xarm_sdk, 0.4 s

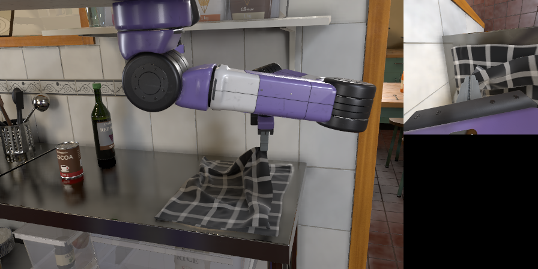R 739 239 997, 20 34 -92, -50 -77 -39, 2. Camera 56 -740 1416, 41 86 -30, 90 -44 -5
arm.set_servo_cartesian([738.6, 238.7, 996.6, -156.9, 1.1, -32.5])
arm.set_gripper_position(19)

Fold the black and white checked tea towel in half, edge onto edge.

arm.set_servo_cartesian([741.4, 238.3, 996.5, -157.4, 1.2, -33.1])
arm.set_gripper_position(35)
